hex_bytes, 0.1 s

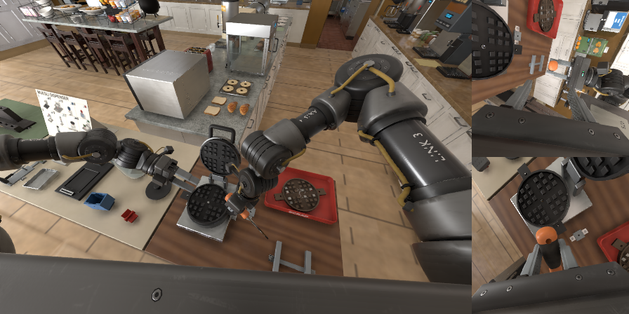R -2 531 216, -27 96 9, 61 10 78, 33. L -143 463 253, 85 44 -28, 42 -90 -14, 70. Base. Camera 1611, 0 78 63, 100 0 0

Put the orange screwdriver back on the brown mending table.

79989280D7E97E79A4FDA8017FB7F68008008005CD800800800
